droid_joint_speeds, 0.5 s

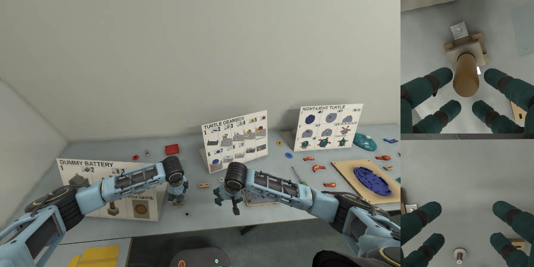R joints 29 44 -65 119 44 -90 -25, 333 -141 109, 0 0 -100, -1 100 0, 48, tips 19 -32 130, 19 32 131, -19 32 131, -19 -32 131. L joints 46 30 -79 103 51 -86 -128, 379 71 101, 0 0 -100, 95 -32 0, 29, tips 18 24 130, 19 -22 131, -19 -14 129, -19 13 129. Torso joints 841. Base. Camera 134 -7 743, 70 -5 -72, -8 -100 0

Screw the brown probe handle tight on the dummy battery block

[0.00, 0.00, 0.00, 0.00, 0.00, 0.00, 0.00, 0.56, 0.000, 0.000, 0.000, 0.000, 0.000, 0.000, 0.000, 0.000, 0.000, 0.000, 0.000, 0.000, -0.28, -0.09, 0.40, -0.08, -0.21, -0.17, 1.85, 0.71, 0.000, -0.006, 0.000, 0.000, 0.000, 0.000, 0.000, -0.004, 0.001, 0.000, 0.006, 0.002, 0.000, 0.000, 0.000, 0.000]
